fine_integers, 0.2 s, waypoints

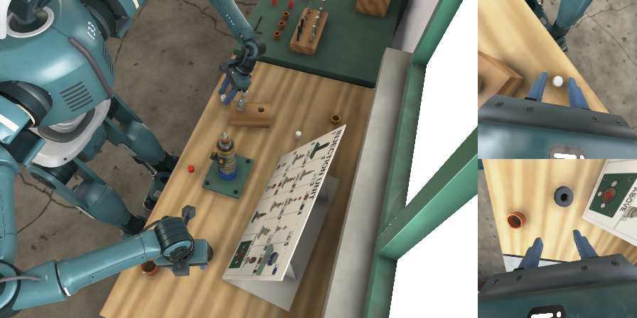R 460 -267 126, 0 0 -100, 91 41 0, 60. L 303 332 20, -39 -36 -85, -67 74 0, 40. Base. Camera 682 -443 1032, -20 47 -86, 93 36 -2
46033,-26700,12570,17118,26334,-26,5987,30251,33231,2013,9402,-24376,2725,4036,0,0,0

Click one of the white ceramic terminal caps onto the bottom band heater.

46040,-26676,12585,17124,26327,-24,5987,30249,33227,2011,9400,-24376,2724,36,-19,-13,1
